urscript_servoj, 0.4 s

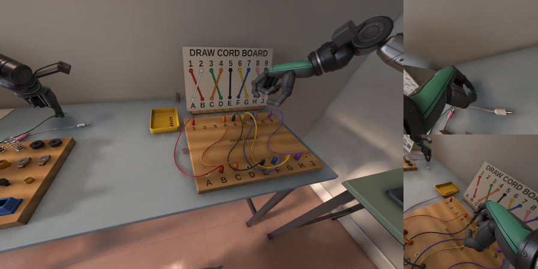R joints 114 80 -80 105 113 -65 2, 535 -277 969, -8 31 -95, 89 45 7, 13, tips 17 27 107, 17 67 108, 6 44 74, -10 40 66, -22 39 59. L joints 98 49 -73 66 50 -71 53, 728 406 851, 4 1 -100, -83 -55 -4, 1, tips 15 -34 124, 16 -57 126, 6 -45 63, -10 -42 56, -22 -41 51. Torso joints 129. Base. Camera 214 -19 1166, 71 -18 -68, -19 -98 6
servoj([1.9812, 1.4019, -1.3910, 1.8279, 1.9666, -1.1345, 0.0407]) # right
rq_move(219) # right
set_thumb([0.017, 0.027, 0.107]) # right
set_index([0.017, 0.067, 0.108]) # right
set_middle([0.006, 0.044, 0.074]) # right
set_ring([-0.010, 0.040, 0.066]) # right
set_little([-0.022, 0.039, 0.059]) # right
servoj([1.7062, 0.8471, -1.2786, 1.1523, 0.8790, -1.2473, 0.9281]) # left
rq_move(251) # left
set_thumb([0.015, -0.034, 0.124]) # left
set_index([0.016, -0.057, 0.126]) # left
set_middle([0.006, -0.045, 0.063]) # left
set_ring([-0.010, -0.042, 0.056]) # left
set_little([-0.022, -0.041, 0.051]) # left
set_torso([0.129])
set_base([0.000, 0.000, 0.0000])

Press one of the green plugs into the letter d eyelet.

servoj([1.9808, 1.4024, -1.3911, 1.8287, 1.9663, -1.1342, 0.0409]) # right
set_thumb([0.018, 0.027, 0.107]) # right
set_little([-0.021, 0.039, 0.059]) # right
servoj([1.6933, 1.1029, -1.2051, 1.3800, 0.9129, -1.0849, 0.7481]) # left
rq_move(254) # left
set_thumb([0.016, -0.046, 0.120]) # left
set_index([0.018, -0.045, 0.121]) # left
set_middle([0.006, -0.045, 0.062]) # left
set_ring([-0.011, -0.043, 0.056]) # left
set_little([-0.021, -0.041, 0.051]) # left
